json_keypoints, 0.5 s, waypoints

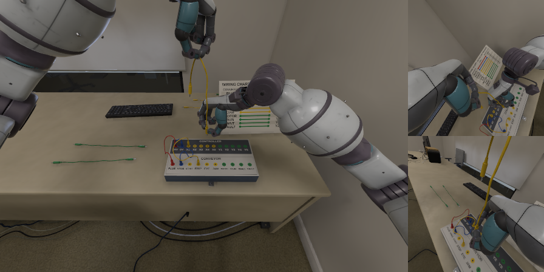R 628 -11 253, -19 30 -94, 83 56 1, 3, tips 24 40 133, 27 73 136, 9 54 93. L 643 15 498, 0 -1 -100, -81 58 0, 0, tips 24 -48 134, 28 -65 136, 9 -55 79. Base. Head 0 45. Camera 225 0 630, 71 0 -71, 0 -100 0
{"right": {"points": [650.5, -46.7, 365.7, 618.3, -17.6, 253.2, 637.7, -4.6, 253.4], "thumb": [24.4, 40.0, 133.4], "index": [27.0, 73.5, 135.8], "middle": [8.7, 54.0, 92.6]}, "left": {"points": [643.6, 15.8, 617.9, 635.2, 20.8, 497.8, 651.5, 9.2, 497.9], "thumb": [24.4, -48.3, 134.0], "index": [28.1, -64.7, 135.5], "middle": [8.9, -55.4, 78.6]}, "base": [0.0, 0.0, 0.000], "head": [-0.001, 0.787]}

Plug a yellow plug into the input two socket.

{"right": {"points": [652.1, -46.8, 365.3, 619.7, -16.5, 253.3, 636.3, -5.4, 253.3], "thumb": [24.2, 45.8, 130.8], "index": [27.8, 65.7, 133.2], "middle": [8.7, 54.0, 91.6]}, "left": {"points": [643.9, 15.7, 617.9, 635.1, 20.9, 497.9, 651.5, 9.4, 497.9], "thumb": [25.0, -53.6, 131.2], "index": [28.7, -60.2, 133.7], "middle": [8.9, -55.1, 78.8]}}
